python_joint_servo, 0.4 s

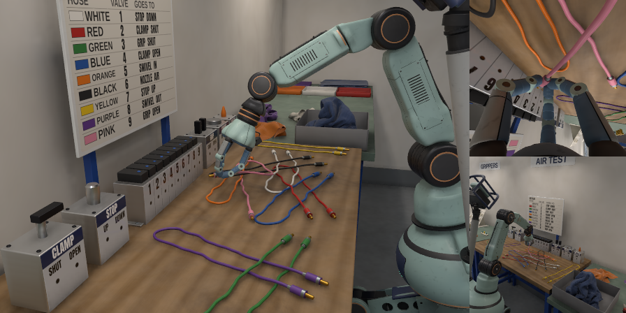R joints -15 5 102 16 34 -126, 525 185 74, 37 31 -87, -61 79 2, 5, tips 0 -18 145, 5 4 145, -5 4 145. Torso joints 73. Base. Camera 179 1203 461, 28 -91 -30, -96 -29 -1
arm.servo_j([-0.259, 0.094, 1.788, 0.288, 0.597, -2.191])
arm.gripper.move(0.005)
arm.move_thumb(0.000, -0.018, 0.145)
arm.move_index(0.005, 0.004, 0.145)
arm.move_middle(-0.005, 0.004, 0.145)
torso.move(0.073)
base.move(0.000, 0.000, 0.000)

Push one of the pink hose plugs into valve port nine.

arm.servo_j([-0.178, 0.092, 1.774, -0.089, 0.553, -1.499])
arm.gripper.move(0.030)
arm.move_thumb(0.000, 0.008, 0.129)
arm.move_index(-0.026, -0.015, 0.114)
arm.move_middle(0.027, -0.016, 0.113)
